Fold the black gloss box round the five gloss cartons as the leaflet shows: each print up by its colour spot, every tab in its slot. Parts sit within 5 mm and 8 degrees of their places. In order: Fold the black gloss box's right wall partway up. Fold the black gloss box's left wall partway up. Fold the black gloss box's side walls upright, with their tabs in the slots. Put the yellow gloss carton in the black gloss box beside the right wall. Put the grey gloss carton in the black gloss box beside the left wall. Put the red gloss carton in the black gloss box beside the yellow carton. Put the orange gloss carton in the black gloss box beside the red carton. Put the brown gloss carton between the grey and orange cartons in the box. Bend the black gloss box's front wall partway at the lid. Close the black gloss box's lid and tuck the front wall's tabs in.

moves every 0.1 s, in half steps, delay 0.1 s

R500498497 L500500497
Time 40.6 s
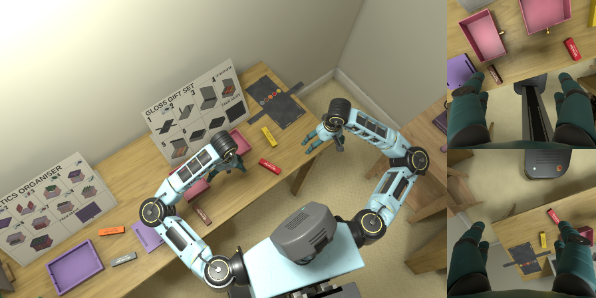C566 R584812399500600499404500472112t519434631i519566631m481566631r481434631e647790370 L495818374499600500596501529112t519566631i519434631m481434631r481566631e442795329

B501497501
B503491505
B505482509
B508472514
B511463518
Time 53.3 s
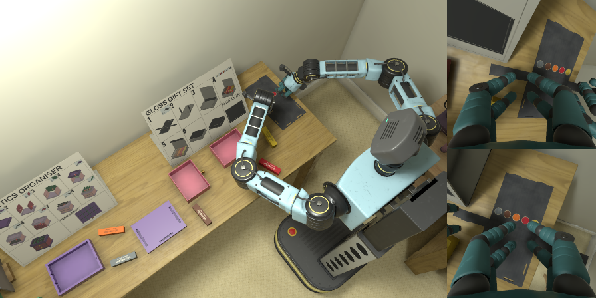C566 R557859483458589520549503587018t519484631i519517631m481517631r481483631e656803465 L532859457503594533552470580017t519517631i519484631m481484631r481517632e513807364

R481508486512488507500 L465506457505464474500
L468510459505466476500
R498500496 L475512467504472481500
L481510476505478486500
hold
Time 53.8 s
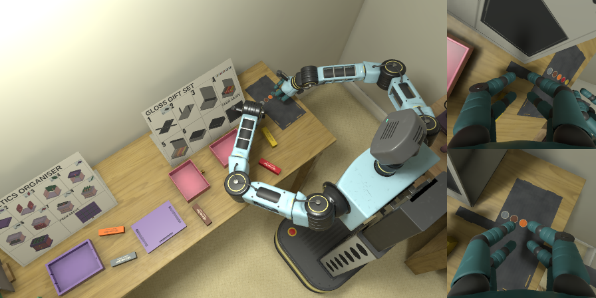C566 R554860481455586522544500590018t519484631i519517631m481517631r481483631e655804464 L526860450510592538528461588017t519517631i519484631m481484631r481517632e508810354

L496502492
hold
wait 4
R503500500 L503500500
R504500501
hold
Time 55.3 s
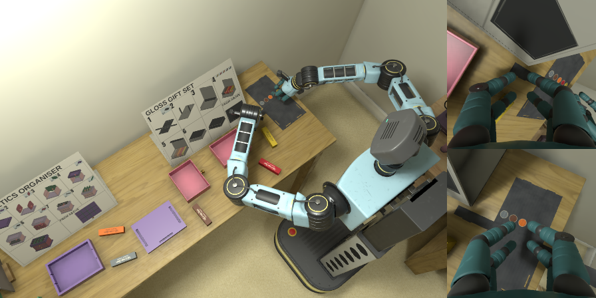C566 R554862482455586522544500590018t519484631i519517631m481517631r481483631e655805464 L525862450510592539525460588017t519517631i519484631m481484631r481517632e508811352

R498554496 L498548503501500498500
R498552496 L499546502
R501544496 L502538501
R502526497 L505524504500500500500
L512512507
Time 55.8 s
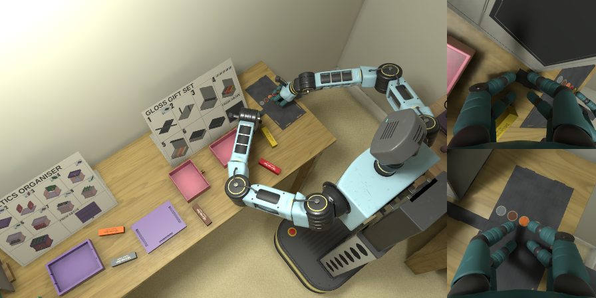C566 R554870481455586522544500590018t519484631i519517631m481517631r481483631e654809463 L525871451511592539525460588017t519517631i519484631m481484631r481517632e510814353

L518504513
L521502515
L518498513
Rm500499500r500499500 L511494508
L511486506498500499500
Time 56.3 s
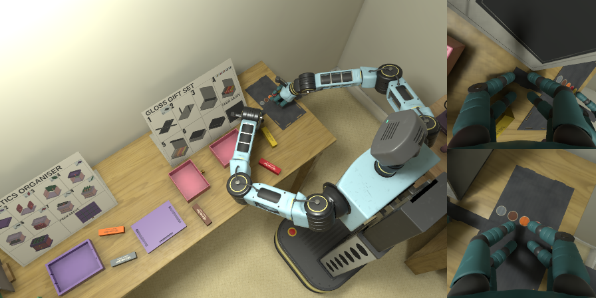C566 R554870481455586523544499590018t519484631i519517631m481518631r481484631e654809463 L527871453510592539525460588020t519517631i519481632m481484631r481517632e511815356

L511474506497500500500
L512460507494500501500i500504499
Rm500499500 L516448509494500501500i500506498
L522440517493500500500i500508498
L528434523492500501500
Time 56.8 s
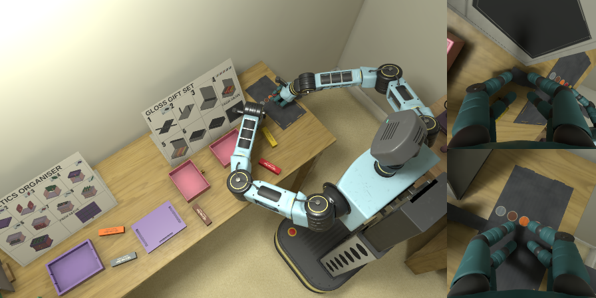C566 R554871481455586523544499590018t519484631i519517631m481517631r481484631e654809463 L529864454509593535525463590023t519517631i519478632m481484631r481517632e511811359

Rm500498500r500498501 L537434530492502501500i500510497
L544436538490502503500i500511497
L551444543492502501500i500511497
L555452546492500501500i500511497
L555464546492500501500
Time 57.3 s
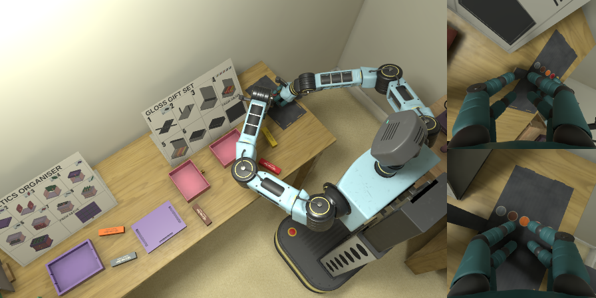C566 R554871481455586523544499590018t519484631i519517631m481518631r481484631e654809463 L536851460508595529526470592016t519517631i519485630m481484631r481517632e516805369

Rm500497500r500497501 L549474541i500506499
R501510498 L537482530494500501500i500502501
Rr500498502 Li500499502
L496496495501500498500i500496502
L472506474506500499500i500494502
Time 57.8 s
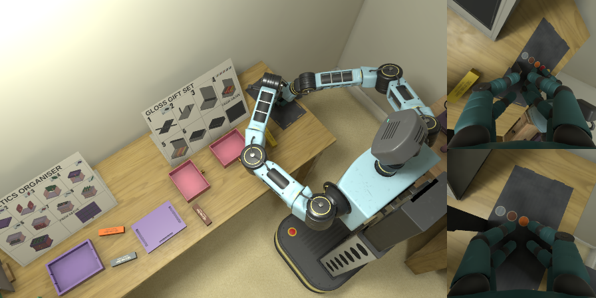C566 R554870481455586522544500590018t519484631i519517631m481517631r481483631e654809463 L543847466507596526526473593012t519517631i519489630m481484631r481517632e522802377

L453518460508500499500i500494501
R501508498 L443528453508500499500
R503488500497500500500 L444534451508500496500
R506468502496502499500r500497501 L449534455508502496500
R522450511488506496500m500499500 L462524464507508498500
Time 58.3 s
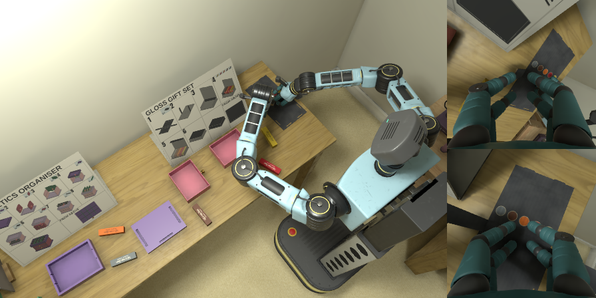C566 R554868482455587521544501590018t519484631i519517631m481515631r481482632e654808463 L532853457509594532525467591017t519517631i519483631m481484631r481517632e513806365

R537442520480510493500m500501500r500500499 L475514474507518498500
R553446529470514490500r500501499 L483506480508528496500
R563454536463516490500r500502499 L485504484511538496500
R566460542460516490500m500501500 L485504484511542496500
R568462543459516492500 L483504482511544496500
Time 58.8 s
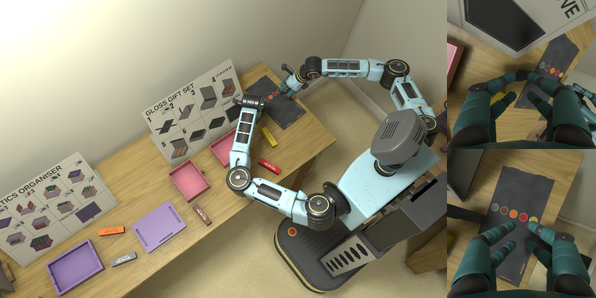C566 R565859488462592506553517583018t519484631i519517631m481516631r481483631e659804465 L528855453519592535543461581017t519517631i519483631m481484631r481517632e510808358

R569462541459516492500 L483504482510544493500
R569462541458518493500 L483504482510544493500
R569468541458518496500 L485504484510544493500
R567478540457518498500 L485504484510542493500
R569496538458516499500 L490504487508534493500
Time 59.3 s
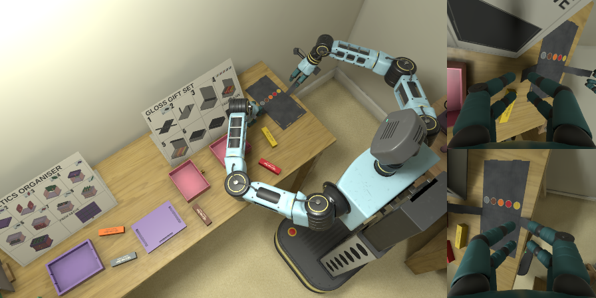C566 R577853495464592486562535570018t519484631i519517631m481517631r481483631e664802466 L525856450532589533562454564017t519517631i519483631m481484631r481517632e509810355

R567512537460516500500 L491502488505526494500
R556520529469514502500
R542520521477510501500 L498500496
R526514512487506500500
hold
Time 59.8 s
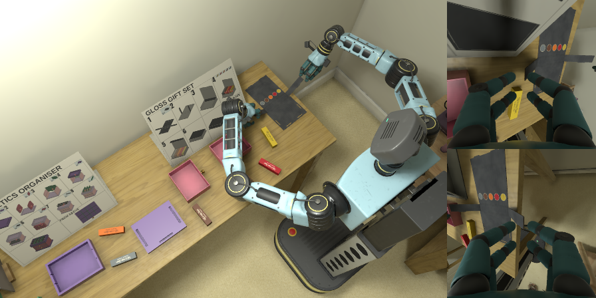C566 R587856500462587470567549555018t519484631i519517631m481517631r481483631e665804465 L524856449538587531567451556017t519517631i519483631m481484631r481517632e509811355

R506502499
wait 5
R500498497
hold
hold
R496506492t500492500i500507500m500507500r500493500 L506506502t500507500i500493500m500492500r500507499
R490514487 L515512506502500501500
